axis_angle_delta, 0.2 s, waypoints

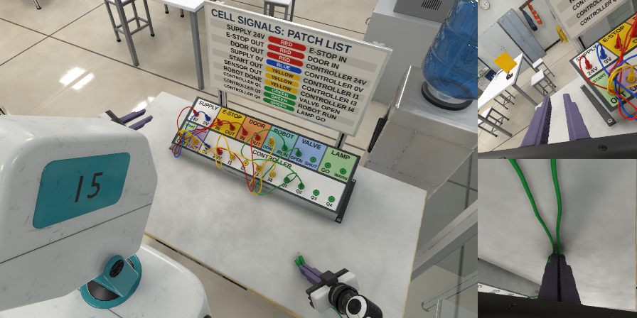R 402 -299 21, 41 57 -71, -82 57 -1, 2. L 594 411 178, 94 0 -34, -16 -89 -44, 23. Base. Camera 15 -272 981, 55 29 -79, 47 -88 0

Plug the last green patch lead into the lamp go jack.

right position: -1.0 -0.8 0.3; rotation: -0.27 0.94 0.21 0.3; gripper: 0.0
left position: 0.0 0.0 0.0
base: 0.0 0.0 0.0
